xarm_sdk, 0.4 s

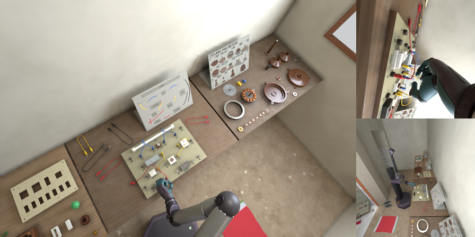R 466 -66 97, 73 -53 -44, 61 79 6, 8, tips 17 30 107, 18 64 108, 7 43 74, -10 41 66, -22 39 59. Base. Camera 355 14 1323, 35 -20 -91, -31 -95 9
arm.set_servo_cartesian([466.3, -66.4, 97.2, 171.9, 63.9, 135.3])
arm.set_gripper_position(73)
arm.move_thumb(17.4, 30.3, 106.6)
arm.move_index(17.7, 63.9, 107.7)
arm.move_middle(6.5, 43.1, 73.8)
arm.move_ring(-9.7, 40.5, 65.7)
arm.move_little(-21.6, 39.0, 59.5)
base.move(0.0, 0.0, 0.0)

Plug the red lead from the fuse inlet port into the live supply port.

arm.set_servo_cartesian([466.6, -57.9, 100.1, 172.2, 61.9, 133.8])
arm.set_gripper_position(97)
arm.move_thumb(17.4, 28.3, 106.6)
arm.move_index(17.7, 65.9, 107.7)
arm.move_middle(6.5, 43.2, 74.0)
arm.move_ring(-9.8, 40.3, 65.4)
arm.move_little(-21.5, 39.0, 59.6)
base.move(0.1, -0.1, 0.0)
